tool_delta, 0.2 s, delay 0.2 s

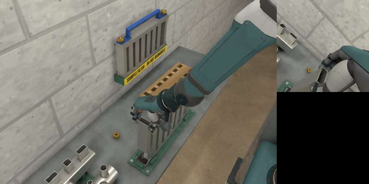R 23 592 502, -3 100 6, -79 -6 61, 36, tips 16 21 124, 21 72 125, 5 73 125. Base. Camera 844, 0 67 74, 100 0 0

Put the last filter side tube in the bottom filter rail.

R501497546500500500485t502525493i499484496m500492498 B500500500
